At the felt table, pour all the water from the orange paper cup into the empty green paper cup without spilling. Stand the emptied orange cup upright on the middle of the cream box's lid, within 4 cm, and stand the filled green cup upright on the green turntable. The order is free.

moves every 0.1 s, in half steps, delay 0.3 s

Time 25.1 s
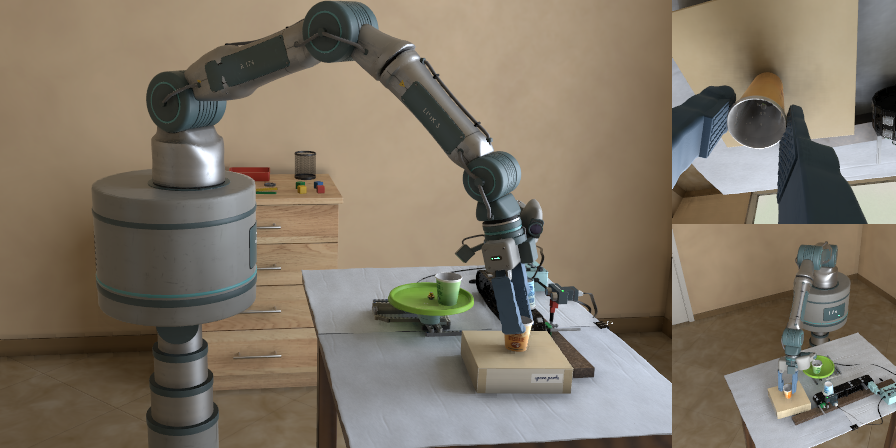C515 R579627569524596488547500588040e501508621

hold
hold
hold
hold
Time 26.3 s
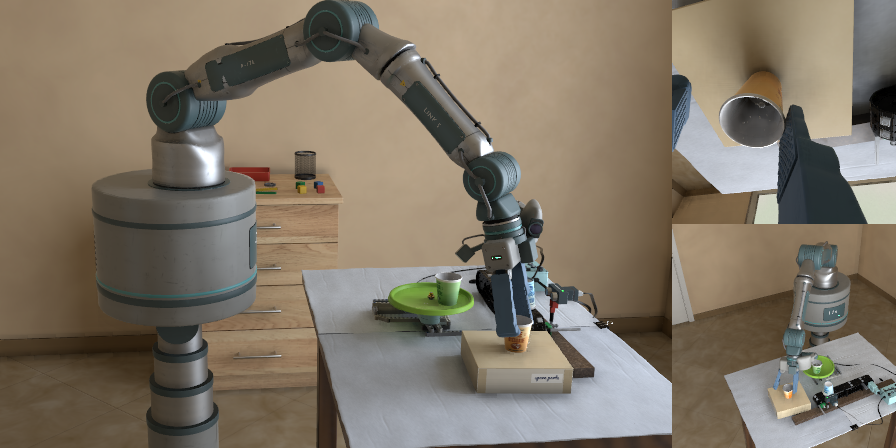C515 R580626570524596487547501588069e501507622

R479414517
R477414514
R480428511
R484446507
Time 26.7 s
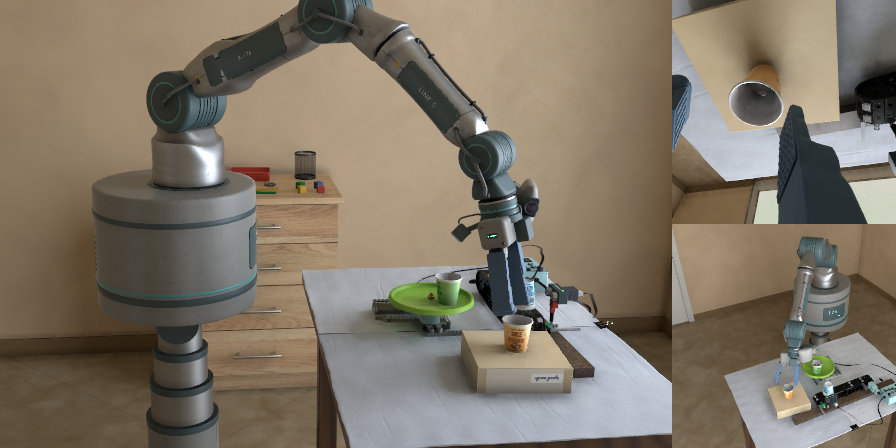C515 R577616572524596486547501588069e498498624

R491470505
hold
hold
hold
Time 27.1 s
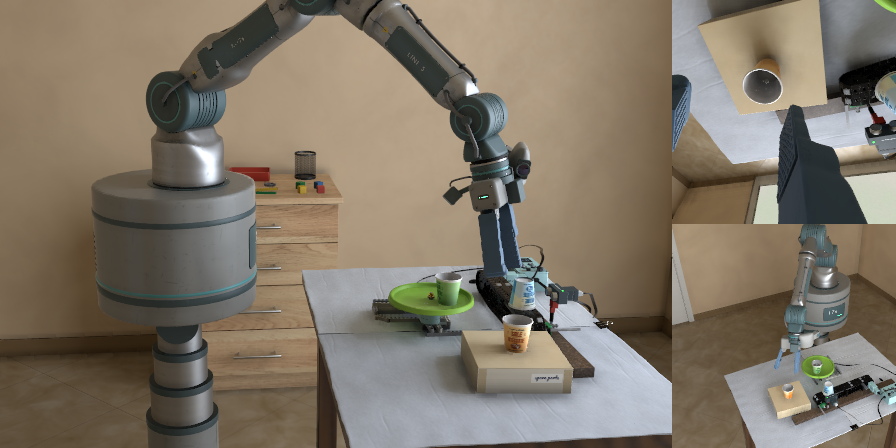C515 R574602574524596486547501588069e492488628

hold
hold
hold
hold
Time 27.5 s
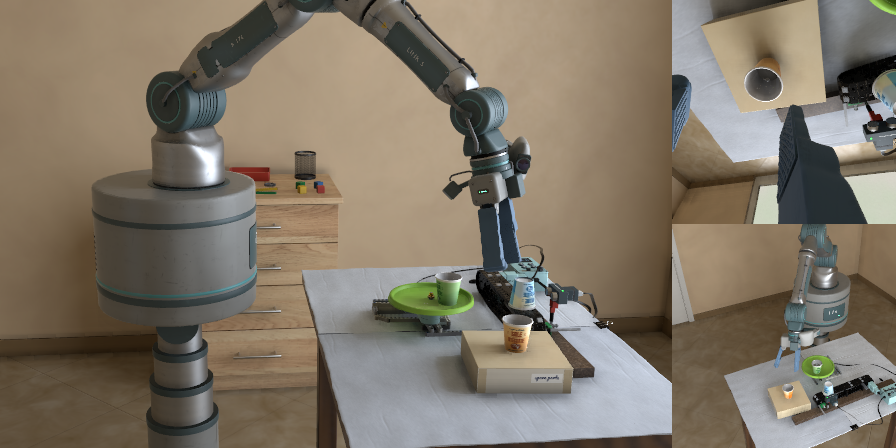C515 R573601574524596487547501588069e492487628

hold
hold
hold
hold
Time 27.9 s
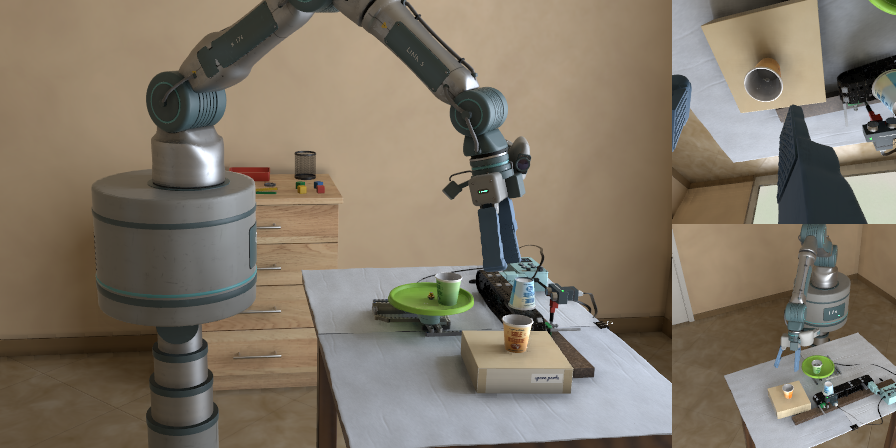C515 R573601574524596487547501588069e492487628

hold
hold
hold
hold
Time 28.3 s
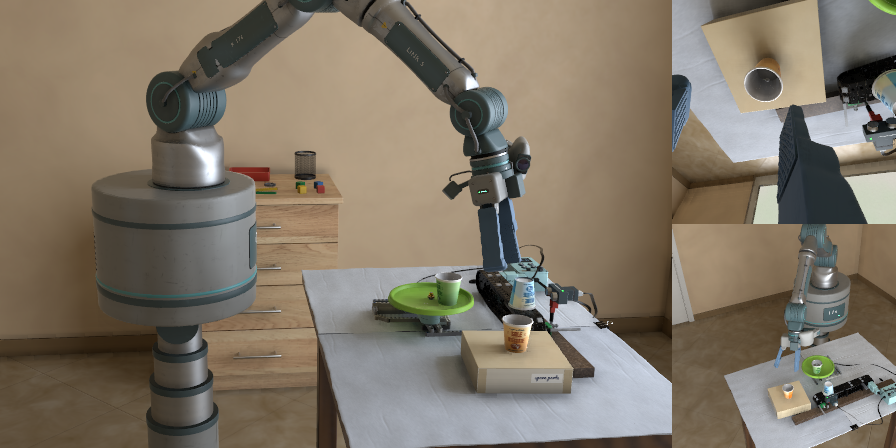C515 R573601574524596487547501588069e492487628

hold
hold
hold
hold
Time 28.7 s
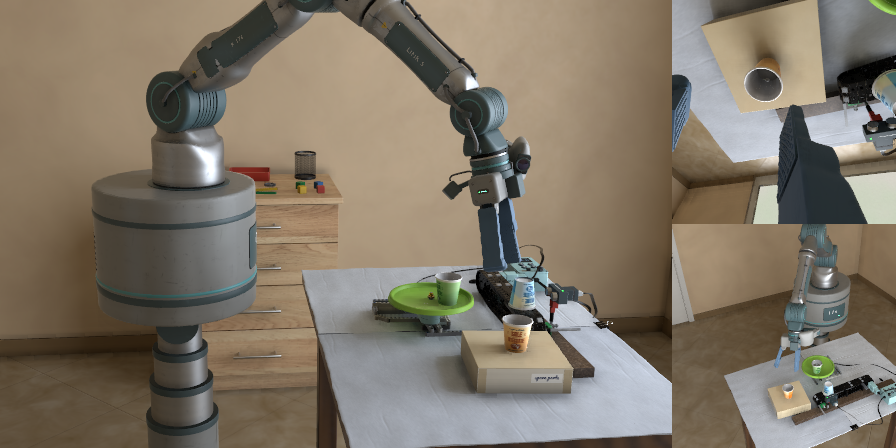C515 R573601574524596487547501588069e492487628

done
